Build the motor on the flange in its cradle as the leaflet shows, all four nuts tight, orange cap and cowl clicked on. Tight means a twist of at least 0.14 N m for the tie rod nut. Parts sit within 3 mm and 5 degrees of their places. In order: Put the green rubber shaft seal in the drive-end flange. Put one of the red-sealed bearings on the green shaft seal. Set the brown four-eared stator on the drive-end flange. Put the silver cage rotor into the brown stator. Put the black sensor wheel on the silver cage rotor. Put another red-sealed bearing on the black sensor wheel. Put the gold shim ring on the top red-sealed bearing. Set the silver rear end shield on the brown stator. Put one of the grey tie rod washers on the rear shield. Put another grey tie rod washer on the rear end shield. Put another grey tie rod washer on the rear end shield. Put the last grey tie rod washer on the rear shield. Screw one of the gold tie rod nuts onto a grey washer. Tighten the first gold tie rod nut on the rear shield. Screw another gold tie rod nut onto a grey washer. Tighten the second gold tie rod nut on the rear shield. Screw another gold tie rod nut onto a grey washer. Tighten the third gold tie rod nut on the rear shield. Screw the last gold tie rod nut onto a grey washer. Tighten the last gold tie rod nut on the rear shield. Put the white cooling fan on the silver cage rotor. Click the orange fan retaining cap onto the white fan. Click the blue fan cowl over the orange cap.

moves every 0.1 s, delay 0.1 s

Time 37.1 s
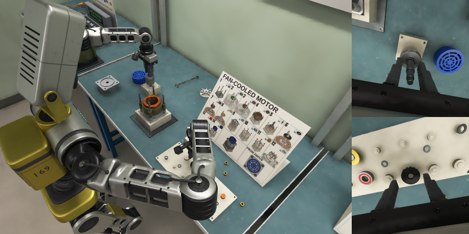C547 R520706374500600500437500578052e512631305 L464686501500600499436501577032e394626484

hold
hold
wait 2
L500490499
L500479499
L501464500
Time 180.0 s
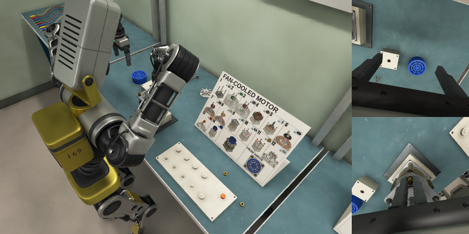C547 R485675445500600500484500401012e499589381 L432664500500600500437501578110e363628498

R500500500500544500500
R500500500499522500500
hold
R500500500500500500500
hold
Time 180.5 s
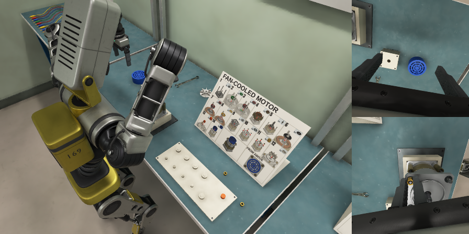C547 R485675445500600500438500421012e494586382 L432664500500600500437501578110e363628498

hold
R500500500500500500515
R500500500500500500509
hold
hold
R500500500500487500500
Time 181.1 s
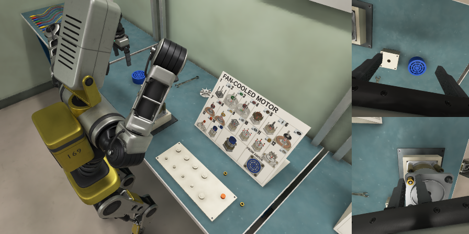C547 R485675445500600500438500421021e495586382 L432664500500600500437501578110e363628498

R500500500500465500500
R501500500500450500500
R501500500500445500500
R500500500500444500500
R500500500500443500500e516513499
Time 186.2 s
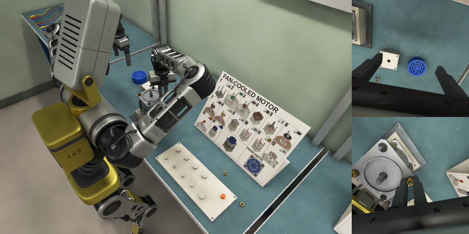C547 R485676445500600501600500505012e514604381 L432664500500600500437501578110e363628498

R501500499499556500500
R501500499499556500500
R501500499499557499500
R501500499499557499500
R501500499500557500500
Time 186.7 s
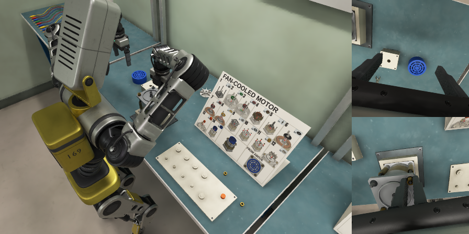C547 R485676445500600500555500416012e507595381 L432664500500600500437501578110e363628498

R501500500500557500500e480482501
R501500500499557500500
R501500500499557499500
R501500500500553499500
R501500500500533500500
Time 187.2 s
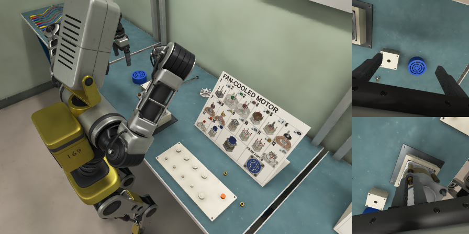C547 R485676445500600500455500411012e496587382 L432664500500600500437501578110e363628498

R501500500500512500500
hold
hold
R501500500500500499514
R501500500500500499509
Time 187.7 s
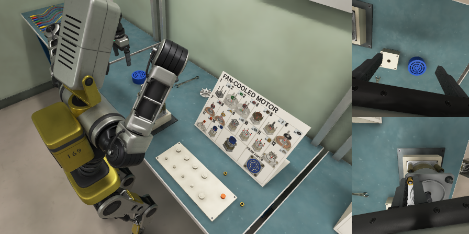C547 R485676445500600500438500421012e495587382 L432664500500600500437501578110e363628498

hold
hold
hold
hold
R499499500500496500500
R499499500500477500500
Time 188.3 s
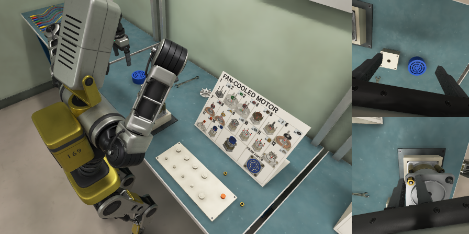C547 R485676445501600500440500420021e495587382 L432664500500600500437501578110e363628498

R500500500500456500500
R501500500500445500500
R500500500500443500500
R500500500500444500500
R500500500500444500500
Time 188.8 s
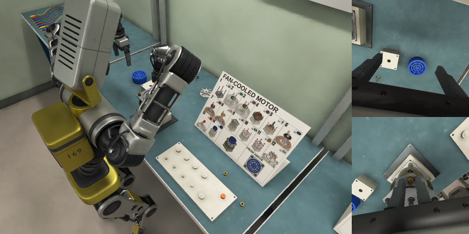C547 R485676445500600500529500404021e506594381 L432664500500600500437501578110e363628498

R500500500500444500500
R500500500500443500500e512514500
R500500500500443500500
R500500500500444500500
R500500500500444500500
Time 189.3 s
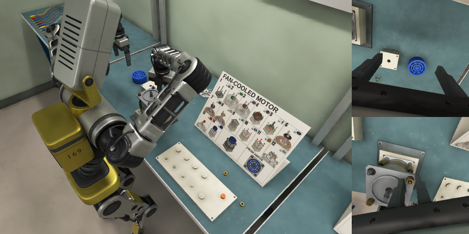C547 R485675445500600500597500477021e513602381 L432664500500600500437501578110e363628498

R500500500500444500500
R500501500500443500500e508512501
R500501500500443500500
R500500500500444500500
R500500500500444500500
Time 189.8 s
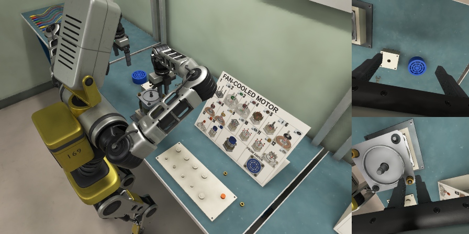C547 R485675445500600500568500573021e518610382 L432664500500600500437501578110e363628498

R500500500500443500500
R500500500500443500500e505510500
R500500500500444500500
R500500500500444500500
R500500500500443500500
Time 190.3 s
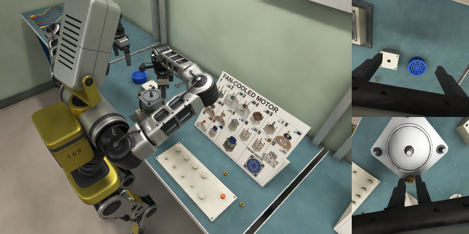C547 R485675445500600500471500596021e521616382 L432664500500600500437501578110e363628498

R500500500500443500500
R500501500500444500500e502507501
R499501500500446500500
R500500500500455500500
R500500500500467500500
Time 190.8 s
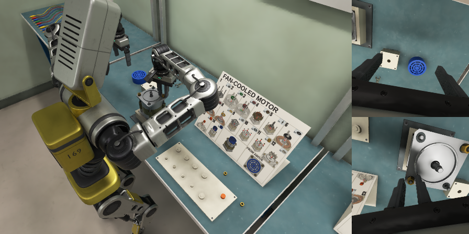C547 R485676445500600500404500529021e522621383 L432664500500600500437501578110e363628498

R500500500500482500500
hold
hold
R500500500500501500479
hold
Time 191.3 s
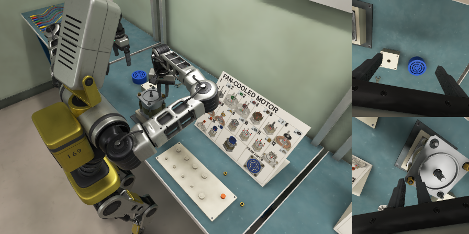C547 R485676445500600500401500514016e522622383 L432664500500600500437501578110e363628498

hold
hold
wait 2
R501500500500506499500
R501500500500525500500
R501500500500545500500
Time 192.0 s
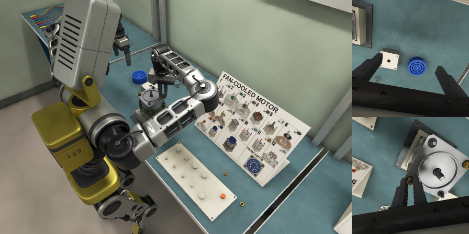C547 R485676445500600500404500529012e522621383 L432664500500600500437501578110e363628498

R501500500500555500500e497489498
R501500500500557500500
R501500500500557500500
R501500500500557500500
R501500500500557500500e495487499
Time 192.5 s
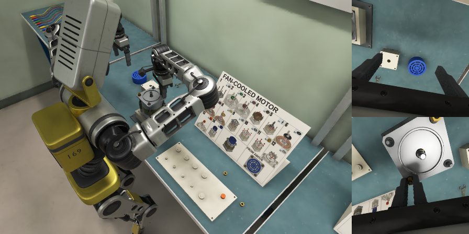C547 R485676445500600500475500597012e521616382 L432664500500600500437501578110e363628498

R501500500500557500500
R501500499499557500500
R501500499499557500500
R501500499500557500500e493485499
R501500499500557499500
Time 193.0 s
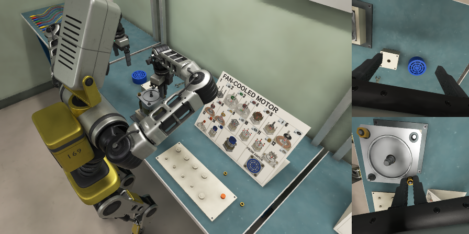C547 R485676445500600500571500570012e518610381 L432664500500600500437501578110e363628498

R501500499499558500500
R501500499499558500500
R501500499500557500500e489484499
R501500499500557500500
R501500499499557500500
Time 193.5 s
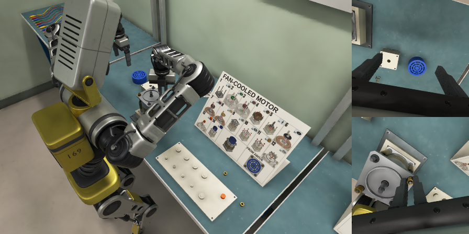C547 R485676445500600501596501473012e513602381 L432664500500600500437501578110e363628498

R501500499499557500500
R501500499499557500500
R501500499499555500500e483482501
R501500499499546499500
R501500499500535499500
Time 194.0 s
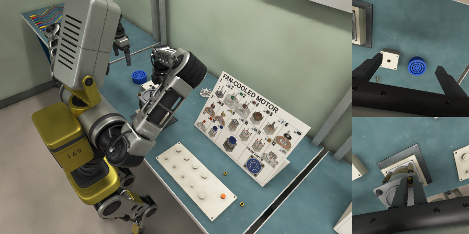C547 R485676445500600500532500405012e506594381 L432664500500600500437501578110e363628498

R501500500500528500500
R500500500500524500500
R500500500499520500500
R500500500500516500500
R500500500500515500500
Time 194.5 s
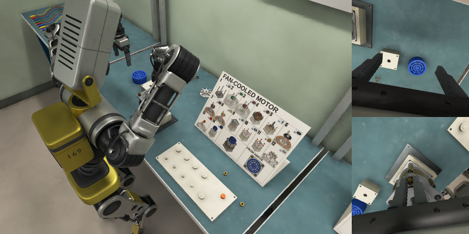C547 R485676445500600500492500400013e502591381 L432664500500600500437501578110e363628498

R500500500500514500500
R500500500500509500500
hold
hold
R500500500500500500515
R500500500500500500510
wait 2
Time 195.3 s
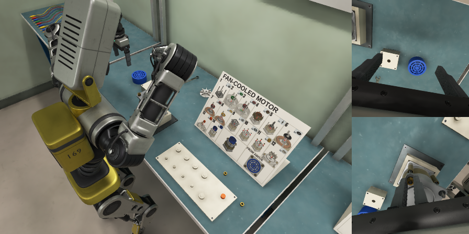C547 R485676445500600500479500402014e501590382 L432664500500600500437501578110e363628498

hold
hold
hold
hold
R500490499500499500500
R502482497500497500500
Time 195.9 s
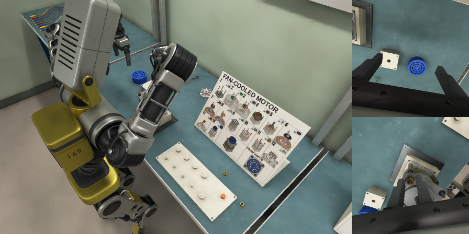C547 R485674445500600500479500402024e501590381 L432664500500600500437501578110e363628498

R509482489500491500500
R517489480500483500500
R527501470500474500500
R533512462500468500500
R535520458499465500500
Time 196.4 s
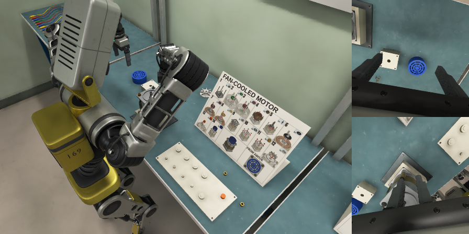C547 R496672433500600501516501401024e511591367 L432664500500600500437501578110e363628498

R535522459499464500500
R535523459500464500500
R535523459500464500500
R535523458500464499500e523534455
R535523459500464499500e521541451
